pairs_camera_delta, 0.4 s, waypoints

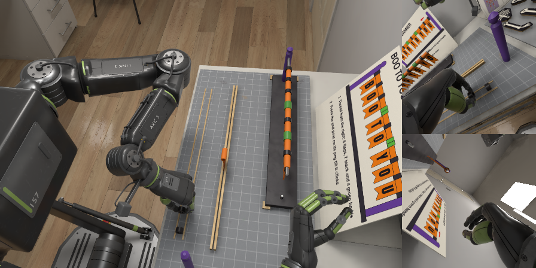R 264 137 627, 90 -43 9, -43 -84 32, 6, tips 15 36 124, 21 58 125, 4 58 125, -13 58 122, -28 60 109. L -49 193 858, 7 58 81, -98 -9 16, 5, tips 15 -32 124, 16 -60 126, 7 -44 65, -10 -41 58, -21 -40 53. Base. Camera 844, -7 -58 -81

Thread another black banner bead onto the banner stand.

R: position x=+0 y=+0 z=+0 rotation rx=-0.1 ry=+0.0 rz=+0.0 grip=+1 index index_x=+0 index_y=-1 index_z=+0 middle middle_x=+0 middle_y=+0 middle_z=+0 ring ring_x=+0 ring_y=+0 ring_z=+0 little little_x=+0 little_y=+0 little_z=+0 | L: position x=+1 y=-31 z=-41 grip=-5 thumb thumb_x=+1 thumb_y=-11 thumb_z=-3 index index_x=+1 index_y=+11 index_z=-3 middle middle_x=+0 middle_y=-1 middle_z=-3 ring ring_x=-1 ring_y=-3 ring_z=-2 little little_x=+0 little_y=-2 little_z=-2 | base forward=+0 left=+0 turn_left=+0.0
